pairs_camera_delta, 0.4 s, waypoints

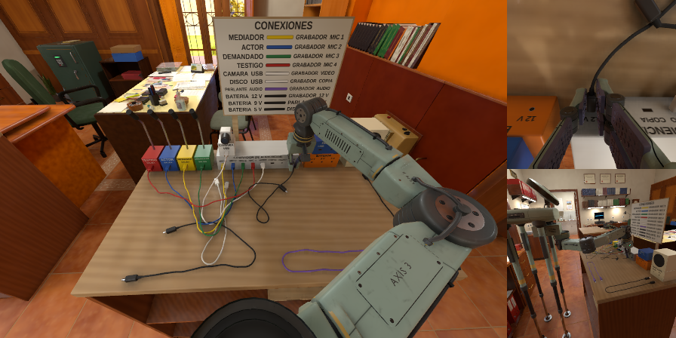R 159 -18 717, -2 59 81, -100 3 -4, 12. Base. Head 0 41. Camera 506, 0 -75 -66

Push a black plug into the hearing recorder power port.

position x=+0 y=+1 z=-1 rotation rx=-0.5 ry=+0.4 rz=+0.3 grip=+16 | base forward=+0 left=+0 turn_left=+0.0
